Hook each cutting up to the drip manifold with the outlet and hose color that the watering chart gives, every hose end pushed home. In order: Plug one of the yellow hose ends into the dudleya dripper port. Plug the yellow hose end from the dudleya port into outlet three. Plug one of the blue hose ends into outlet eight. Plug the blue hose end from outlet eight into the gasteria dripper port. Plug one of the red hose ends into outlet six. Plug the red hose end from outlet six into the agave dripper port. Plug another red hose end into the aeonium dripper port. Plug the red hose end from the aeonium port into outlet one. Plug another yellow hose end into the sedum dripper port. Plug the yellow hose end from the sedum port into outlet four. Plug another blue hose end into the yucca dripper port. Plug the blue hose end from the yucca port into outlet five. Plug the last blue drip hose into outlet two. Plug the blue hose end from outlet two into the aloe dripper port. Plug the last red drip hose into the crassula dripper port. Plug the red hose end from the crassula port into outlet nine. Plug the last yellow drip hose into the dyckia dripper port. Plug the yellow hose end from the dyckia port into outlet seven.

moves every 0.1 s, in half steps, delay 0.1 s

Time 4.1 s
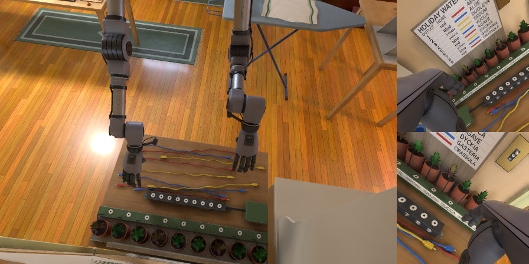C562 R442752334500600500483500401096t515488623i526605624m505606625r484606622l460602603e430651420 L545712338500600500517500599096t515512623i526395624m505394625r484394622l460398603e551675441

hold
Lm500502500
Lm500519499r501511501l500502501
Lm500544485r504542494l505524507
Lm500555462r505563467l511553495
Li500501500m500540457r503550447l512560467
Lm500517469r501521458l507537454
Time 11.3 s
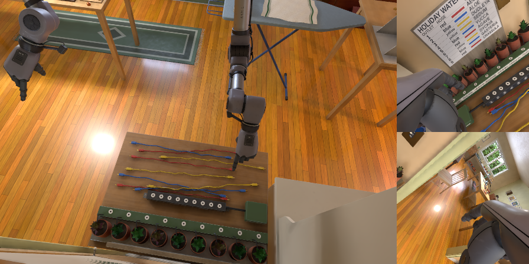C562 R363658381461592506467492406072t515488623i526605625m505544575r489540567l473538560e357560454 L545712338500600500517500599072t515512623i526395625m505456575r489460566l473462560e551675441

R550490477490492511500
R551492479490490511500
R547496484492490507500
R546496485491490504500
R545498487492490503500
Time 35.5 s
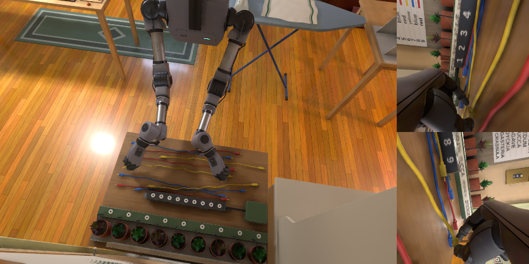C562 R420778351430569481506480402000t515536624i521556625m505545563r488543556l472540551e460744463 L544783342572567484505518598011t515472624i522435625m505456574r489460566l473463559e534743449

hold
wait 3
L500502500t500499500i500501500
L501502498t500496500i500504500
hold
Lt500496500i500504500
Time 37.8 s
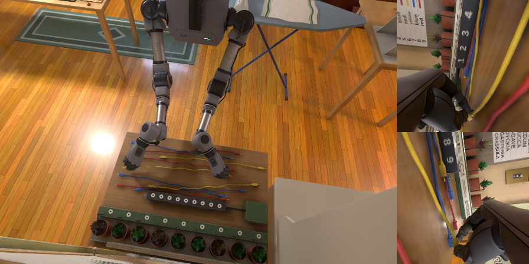C562 R420778351430569481506480402000t515536624i521556625m505545563r488543556l472540551e460744463 L544782341572567484505518598000t512457621i521450623m505456566r488459557l473462553e534743449

R498472504497502496500 L507484495t503504503m500500509r500501509l500501507
R495460509496508491500 L508470488503500504500t502501502m500500508
R493460514490516484500t506523491 L502460488505502512500t501497501
R502506496501498503500 L499506502498500499500t500497500i500501500
Lt501491497i499510497m500500499r500500498l500500499
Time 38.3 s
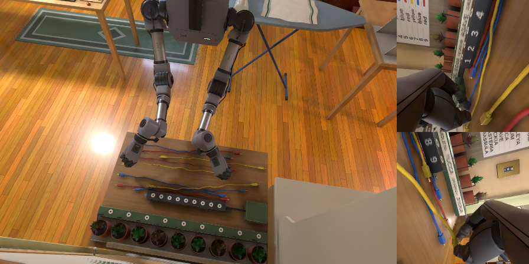C562 R419772352433572482501477403000t515536624i521556625m505545563r488543556l472540551e461745464 L545777339570569485505517598000t515459625i521442625m505456574r489460566l473463560e534742448

Lt502484493i499518493m500500497r500500497l500500497
L501498498500500500500t502481491i498520491r500500497
L499500497m500500497r500500497l500500497
Lt504483492i499518491m500500497r500500497l500500498
Lm500500497r500500497l500500498
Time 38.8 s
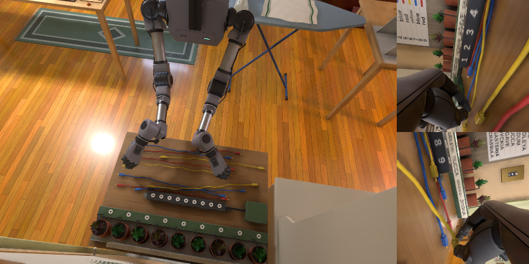C562 R419773352431570482504479402000t515536624i521556625m505545563r488543556l472540551e461745464 L545780340572568485505517598000t513454622i521449624m505456570r489460562l473463556e534742449

Lm500500497r500500497l500500498
Lm500500497r500499497l500499498
Lm500500497r500499497l500499498
Lm500500497l500499498
Lm500500497r500499498l500499498
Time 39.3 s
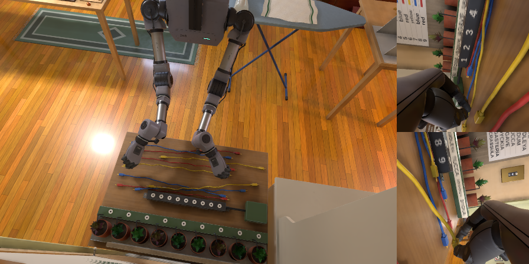C562 R419774352431570482504479402000t515536624i521556625m505545563r488543556l472540551e461745464 L545780340572568485505517598000t513454622i521449624m505456565r488459557l473462553e534742449

Lm500499498
L499494502t504488495i499513494m500500501r500499500l500500501
L498484504t503502499i500501498m500501506r500501505l500501504
L498480504501500498500t503515502i501490501m500501509r500502508l500501506
L498484504t502516502i501487502m500500509r500500507l500500506
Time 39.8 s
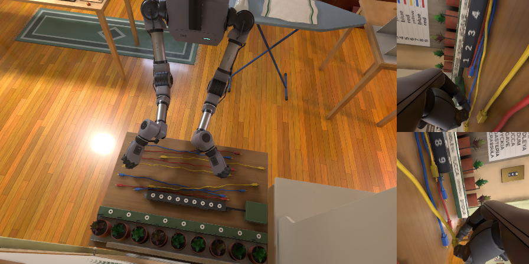C562 R419774352431570482504479402000t515536624i521556625m505545563r488543556l472540551e461745464 L545777341572568485505517598000t514459623i521447623m505457569r489459561l473462555e533743449

L499488502r500501505l500500504
hold
Ll500501501
Lt500501500
hold
L498508504500502500500
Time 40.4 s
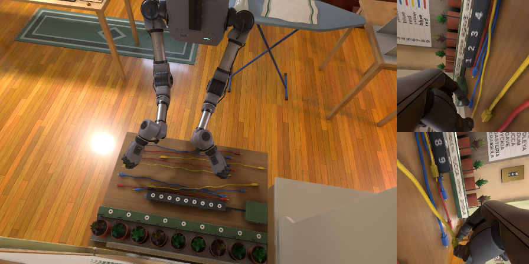C562 R419773352431570482504479402000t515536624i521556625m505545563r488543556l472540551e461745464 L545776341572567485505517598010t515471624i522436626m505456574r489460566l473463560e533743450

L494520511500504500500
L495528513
L496528507
L499524502
L500520500
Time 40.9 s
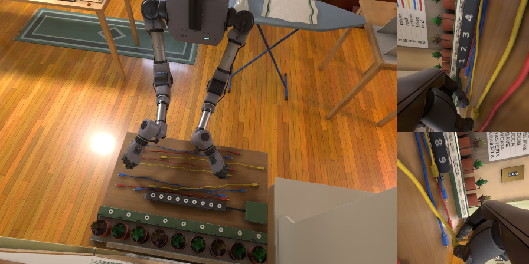C562 R419774352431570482504479402000t515536624i521556625m505545563r488543556l472540551e461745464 L544781343572567484507517598010t515471624i522436626m505456574r489460566l473463560e533744452

L502514501
hold
hold
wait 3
L500502500t500499500i500502500
Lt500496500i499505500
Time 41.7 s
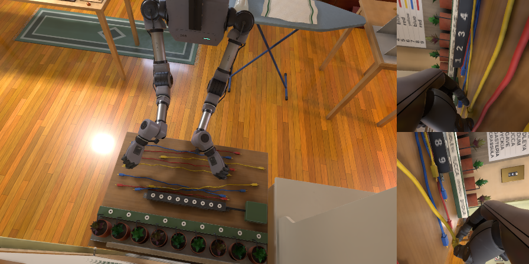C562 R419774352431570482504479402000t515536624i521556625m505545563r488543556l472540551e461745464 L544784343572567484507517598010t515471624i522436626m505456574r489460566l473463560e534744451

L501502498t500495500i499506500
Lt500495500i499506500
Lt500495500i499506500
Lt500495500i499507500
L499498502t501496499i500506498
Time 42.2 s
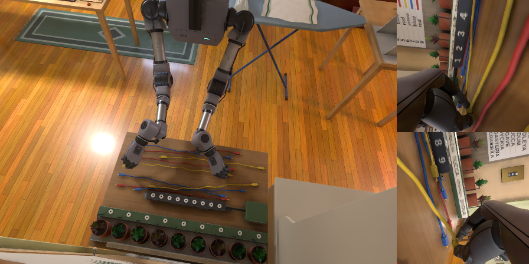C562 R419773352431570482504479402000t515536624i521556625m505545563r488543556l472540551e461745464 L544784343572567484507517598001t514466625i521443627m505456574r489460566l473463560e534744451

Lt502487495i499514493m500500497r500500498l500500498
L501498503t503479491i498521488r500500497
Lt503477491i498521489m500500497r500500497l500500497
Lt505477491i498521490m500500497r500500497
Lm500500497r500500497l500500498
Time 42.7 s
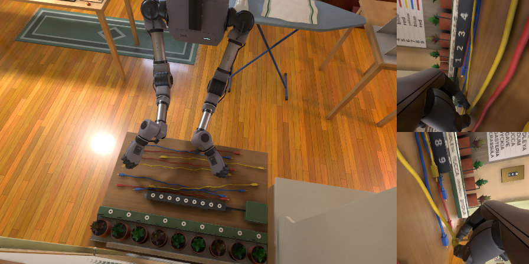C562 R419774352431570482504479402000t515536624i521556625m505545563r488543556l472540551e461745464 L544783343572567484507517598000t511464624i521445625m505456571r489460562l473463557e534745452

Lm500500497r500500497l500500498
Lt508479492i498522490m500500497r500499497l500500498
hold
Li498522489m500500497r500499498l500499498
hold
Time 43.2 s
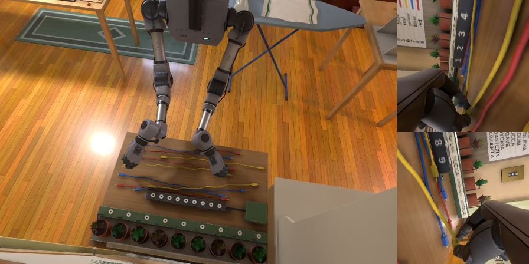C562 R419774352431570482504479402000t515536624i521556625m505545563r488543556l472540551e461745464 L544783343572567484507517598000t512464624i521445626m505456566r488459558l473462553e534745452

Lm500500497r500499498l500499498
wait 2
R497486501499502497500 L504488493t508478491m500499499r500499499l500499499
R495466504497504494500 L507474486499502502500
R493458510492510489500 L507462483503502508500
R491466518487516482500 L500460487507502517500
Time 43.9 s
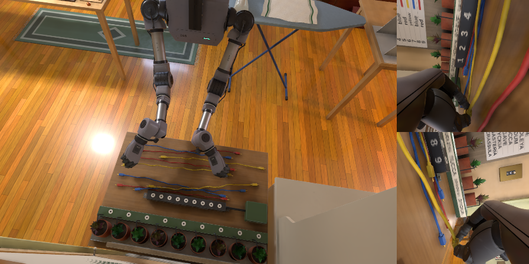C562 R419769352433572482502477403000t515536624i521556625m505545563r488543556l472540551e462745464 L545780341571568483507517598000t512464624i521445626m505455563r488457556l472461551e534744450

R487476525485522477500 L492462489509502522500
R485480524484524474500 L486470493509502525500
R485484524484524474500 L478476500512502529500
R487486525483526473500 L469476507514502534500
R488486532479530467500 L460472516517504541500t508478492l500499500
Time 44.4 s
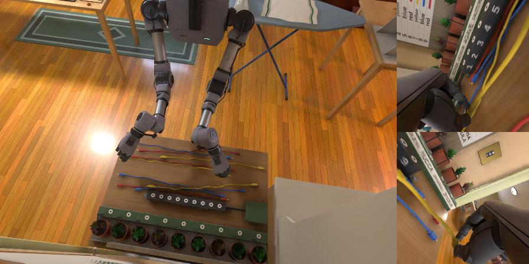C562 R416764359447583483476466409000t515536624i521556625m505545563r488543556l472540551e462747467 L541772340553584489506510599000t513464624i521445626m505455563r488457555l472461551e532741448

R485482537475536462500 L452468523519504546500
R485480542473540457500 L445466528521506551500
R483478545469544452500 L440464530522506554500
R484478548468546449500 L439466531523506555500
R485480551469548448500 L440468534523504555500
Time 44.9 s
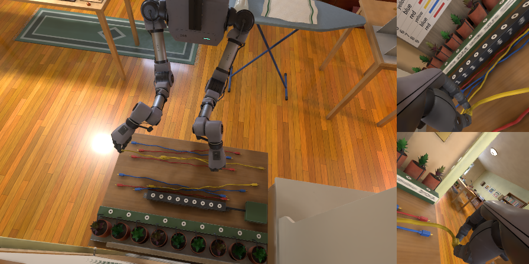C562 R413759369475593473433463435000t515536624i521556625m505545563r488543556l472540551e461751472 L525764347511599503510496599000t513465624i521445626m505455563r488457555l472460551e531738445

R487480552470548449500 L440470537523504555500
R488482550469546450500t505524491 L440468537523504555500t508477491
R490482549469546450500 L440470537522504554500
R492482550468546449500 L440472537522504554500
R494484546472542454500 L446478535521504547500
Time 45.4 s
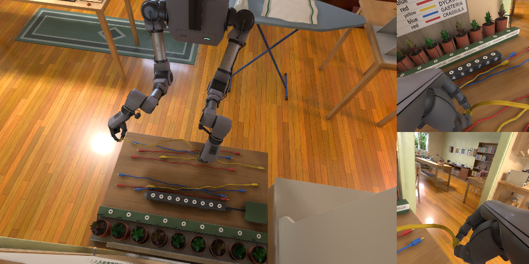C562 R411754382503587450403491479000t514537624i521556625m505545563r488543556l472540551e459754478 L507756358464591522520484597000t514465624i521445626m505455563r488457555l472460551e534740445

R498486539476538460500 L453482530516502538500
R500490530481530468500 L463488524514502530500
R500492522484522474500 L472492519510502523500
R500496513491512486500 L485496512506500514500
Rt508523490i498479490
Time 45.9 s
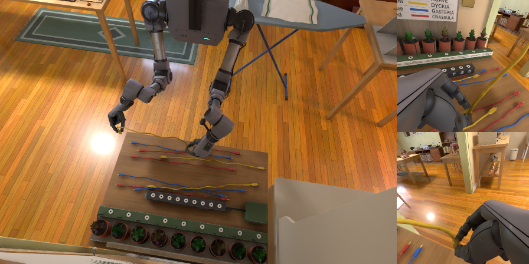C562 R411750390511573432402521506000t513537624i521556625m505545563r488543556l472540551e459757483 L495751365441573534528480594000t514465624i521445626m505455563r488457555l472460551e536742447

R500500500500502500500
hold
hold
hold
hold
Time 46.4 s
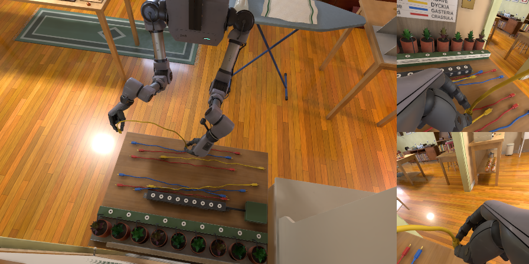C562 R411750390511572432402521507000t514537624i521556625m505545563r488543556l472540551e459756483 L495751365440572534528479594000t514465624i521445626m505455563r488457555l472460551e536742447

hold
hold
hold
hold
hold
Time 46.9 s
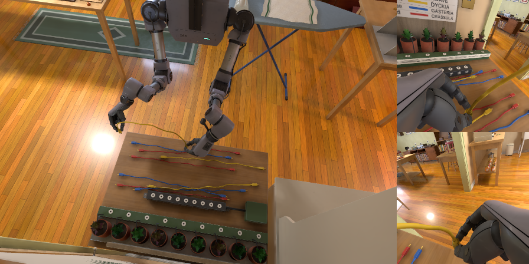C562 R411750390511572432402521507000t514537624i521556625m505545563r488543556l472540551e459756483 L495751365440572534528479594000t514465624i521445626m505455563r488457555l472460551e536742447

B504503502
B513510505
B524520509
B534528513
B541534516
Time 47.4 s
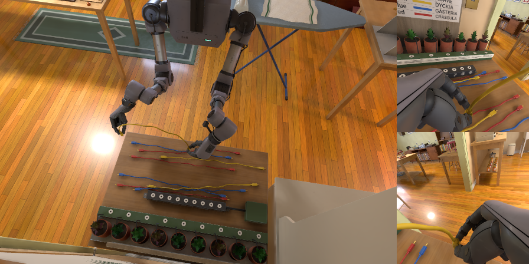C562 R415750384512573432402521505000t514537624i521556625m505545563r488543556l472540551e462757476 L499752360439572533527479594000t514465624i521445626m505455563r488457555l472460551e540742442

B546538518
B549541519
L502498496 B548540519
B546538518
B539533516
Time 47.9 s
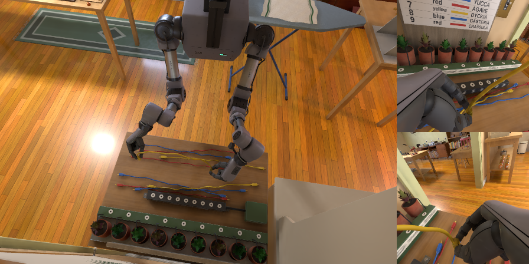C562 R444750347517572433402521498000t514537624i521556625m505545563r488543556l472540551e485756441 L530751329437572529520479596000t514465624i521445626m505455563r488457555l472460551e566742412

B532527513
B523518509
B512509505
R495500504
Rt508524490
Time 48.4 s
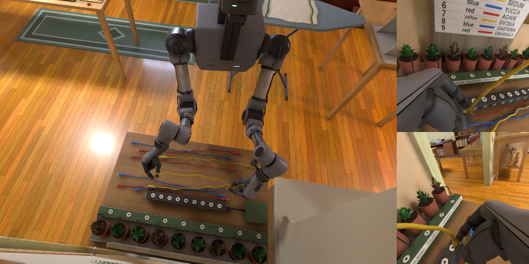C562 R458750330519572434402521495000t514537624i521556625m505545563r488543556l472540551e495756428 L545751315436572526517479596000t514465624i521445626m505455563r488457555l472460551e576742402

hold
hold
hold
hold
hold
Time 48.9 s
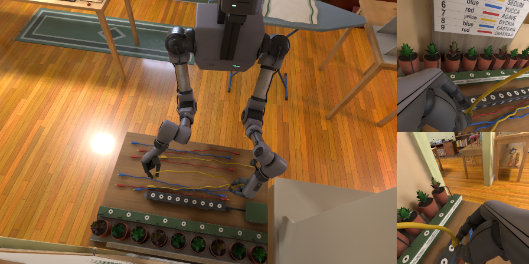C562 R458750331519572434402521495000t514537624i521556625m505545563r488543556l472540551e494756428 L544751316436572527517479596000t514465624i521445626m505455563r488457555l472460551e575742402

hold
hold
hold
Lt508477491
R505502491
R511504474
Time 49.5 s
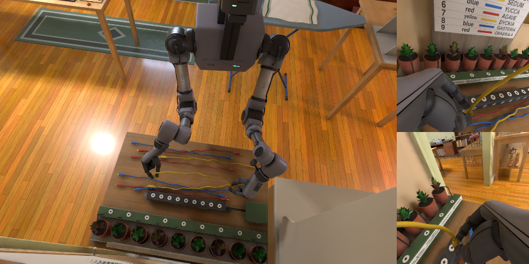C562 R458750330519572434402521495000t514537624i521556625m505545563r488543556l472540551e495756428 L544751316436572527517479596000t515465624i521445626m505455563r488457555l472460551e575742402

R520508452
R529512432
R533518418
R535522410
R531526410
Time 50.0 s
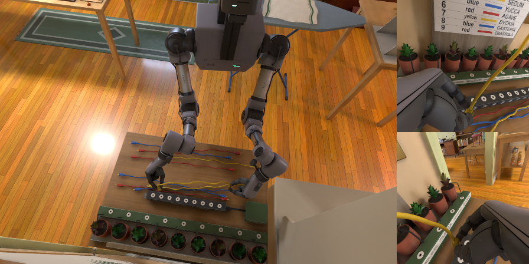C562 R465754314519573434402521495000t514537624i521556625m505545563r488543556l472540551e498750417 L544751316436572526516479596000t516465624i521445626m505455563r488457555l472460551e575742402

R523530417
R511530431
R503528445
R500522462 Lt504477490
R499516477
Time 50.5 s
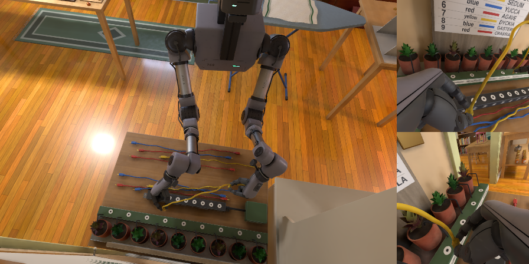C562 R469761297519573434402521495000t515537624i521556625m505545563r488543556l472540551e497743407 L544751316436572526516479596000t517465624i521445626m505455563r488457555l472460551e575742402

R498508490
hold
hold
hold
hold
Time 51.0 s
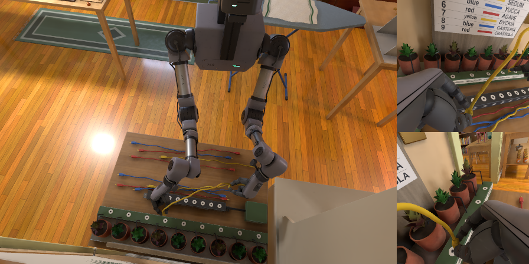C562 R469763293519572434402521495000t515537624i521556625m505545563r488543556l472540551e496742405 L544751316436572527517479596000t515465624i521445626m505455563r488457555l472460551e575742402

hold
hold
hold
hold
hold
R502506488500500509500
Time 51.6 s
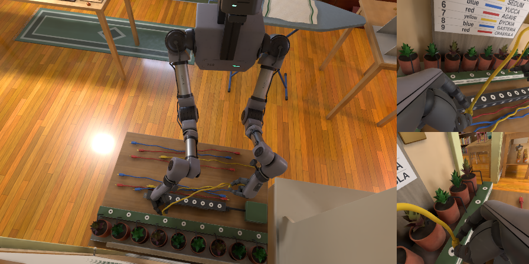C562 R469763294519572434402521495000t515537624i521556625m505545563r488543556l472540551e496742406 L544751316436572527517479596000t515465624i521445626m505455563r488457555l472460551e575742402

R504510475499500515500
R505510473497500514500
R505512482497500510500
R502514492499500506500
R501512498
